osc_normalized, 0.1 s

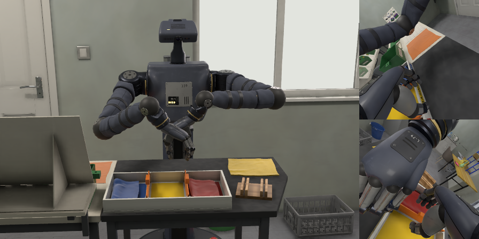R 547 -22 134, -1 0 -100, 3 100 0, 46, tips 14 16 124, 21 77 125, 4 78 126, -13 78 122, -28 80 109. L 434 -19 132, 0 0 -100, 3 100 0, 47, tips 15 -16 124, 21 -77 125, 4 -78 125, -13 -78 121, -28 -80 110. Base. Camera 2064 -86 661, -97 4 -25, 5 100 -1

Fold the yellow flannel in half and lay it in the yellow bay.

[-0.054, 0.112, -0.011, 0.000, 0.000, 0.000, -0.01, 0.000, 0.000, 0.000, 0.000, 0.000, 0.000, 0.000, 0.000, 0.000, 0.000, 0.000, 0.000, 0.000, 0.000, 0.000, -0.059, 0.116, -0.005, -0.001, 0.009, -0.009, 0.00, 0.000, 0.000, 0.000, 0.000, 0.000, 0.000, 0.000, 0.000, 0.000, 0.000, 0.000, 0.000, 0.000, 0.000, 0.000, 0.000, 0.000, 0.000]
